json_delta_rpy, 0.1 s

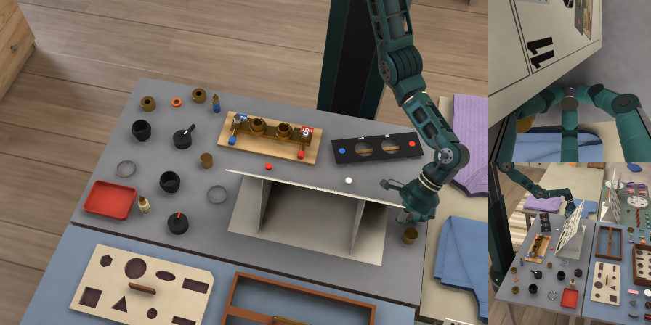R 462 327 23, 0 0 -100, -91 43 0, 16, tips 0 -16 152, 13 8 152, -15 9 152. Base. Camera 1197 226 1321, -46 -25 -85, -43 90 -3

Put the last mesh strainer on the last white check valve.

{"arm": {"position": {"x": -0.6, "y": -0.8, "z": 6.0}, "grip": 0.01}}
